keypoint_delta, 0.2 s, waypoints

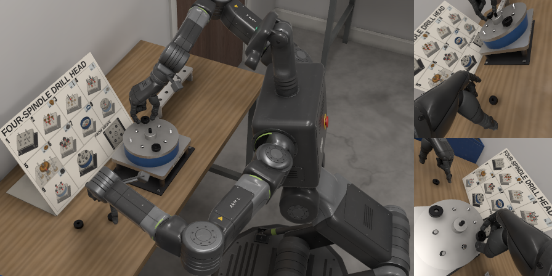R -193 1257 1425, 0 100 -1, -96 0 -29, 17, tips 14 24 124, 16 68 125, 7 45 65, -10 42 58, -22 42 52. L -273 1323 1138, 0 100 0, 32 0 -95, 72, tips 15 12 123, 15 -106 124, 6 -44 74, -10 -40 66, -21 -39 60. Camera 1391, 0 68 73, 100 0 0

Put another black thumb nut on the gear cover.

R500500501494501499503501502t486505500i513495500m500500500r500500500l501500501 L501500501498500504501500495t500500500i500500500m500500500l499500499
